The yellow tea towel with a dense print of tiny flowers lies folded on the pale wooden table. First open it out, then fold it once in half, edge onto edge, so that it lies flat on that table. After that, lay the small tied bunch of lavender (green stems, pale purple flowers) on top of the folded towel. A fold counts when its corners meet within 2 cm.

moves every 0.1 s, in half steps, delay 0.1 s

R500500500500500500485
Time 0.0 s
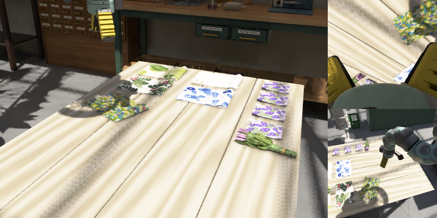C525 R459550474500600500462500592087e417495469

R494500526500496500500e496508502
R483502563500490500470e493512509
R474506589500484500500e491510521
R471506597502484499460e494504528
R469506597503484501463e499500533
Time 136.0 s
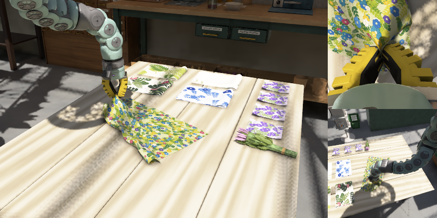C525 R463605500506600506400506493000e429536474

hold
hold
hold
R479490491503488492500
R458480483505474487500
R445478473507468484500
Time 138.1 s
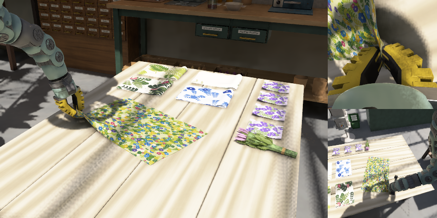C525 R430616486530595513433531433000e397541450

R500500500e514510477
Re518514480
R500502500e517514482
Re517512482
R501500497e519512483
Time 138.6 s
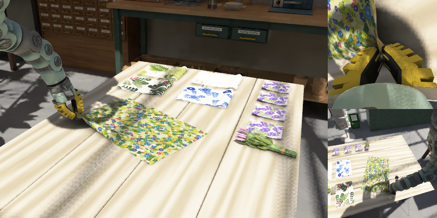C525 R430616486530594516433533433000e401544445

R502498499500500500540e516508487
hold
R501496502
R498494501
R499494498
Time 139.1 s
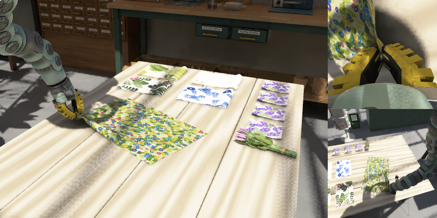C525 R430616486530594516433533433006e403545443

R498492494
R495490493
R490486491
R489476489
R488462486
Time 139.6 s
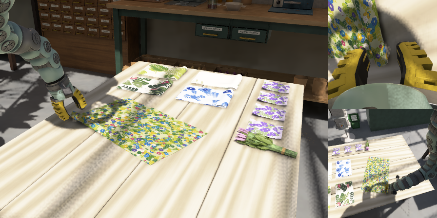C525 R428613484530594516433533433041e400542440

R490448487
R493436488499500498500
R496442491
R500468496
hold
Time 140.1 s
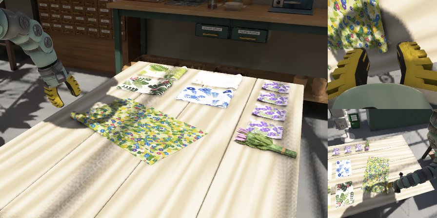C525 R426599481529594517433533433041e396534436

R500500500
hold
hold
R526510494489500511489
R549520488479500524479
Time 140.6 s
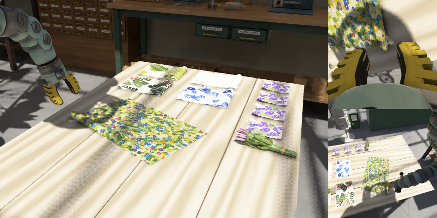C525 R427600481527595514432529432041e397535437

R563524489477498529500
R558524489476498531469
R558522489475498530500
R562520487477498529472
R566518486482498525500
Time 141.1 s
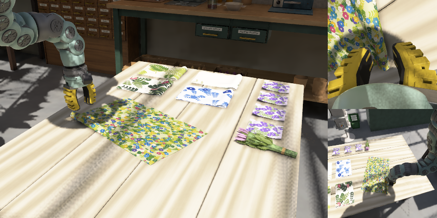C525 R442605477504600495430500429023e417544449

R576516484488498518500
R587514481500498506500
R599512478513498495500e560508488
R595518478516498491500
R579526482516500491500
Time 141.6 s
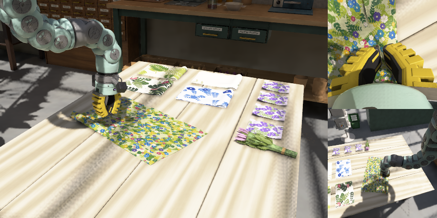C525 R464610472496600493431493428005e435547450

R554534489
R527540493505500496500
R511526500
hold
hold
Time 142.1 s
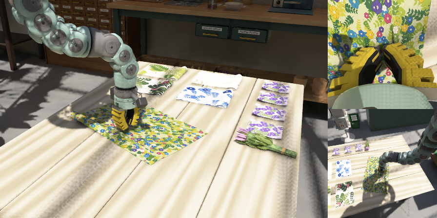C525 R474617469499600499431499427005e442548448

hold
R498502501
R499504503
hold
hold
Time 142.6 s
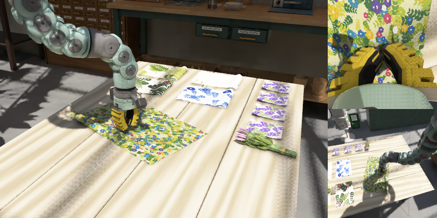C525 R474618470499600499431499427005e442549449

R498500501
hold
hold
R500502500
R500506500
R500510500
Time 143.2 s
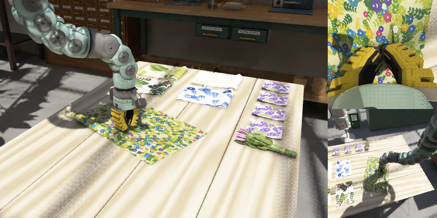C525 R474618470500600499431499427005e442549449

R500512500
R503510501
R501510502
R500510500
R500512500
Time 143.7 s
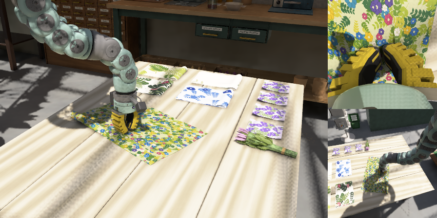C525 R474621470499600499431499427005e443549449

R500512500
R500500500
hold
hold
hold
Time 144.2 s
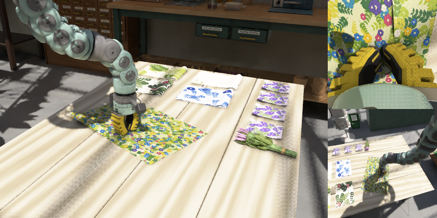C525 R474622470499600499431499427005e443549450

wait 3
R500502500
R500504500500500500508
R498504496
R495504493500500500517
R492504490
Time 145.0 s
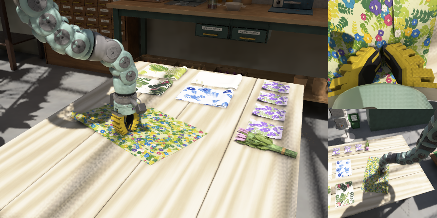C525 R474622470499600499431499427010e443549449

R489504489500500500515
R489504489
R489504489500500500509
R488506488
R488506488498500501510
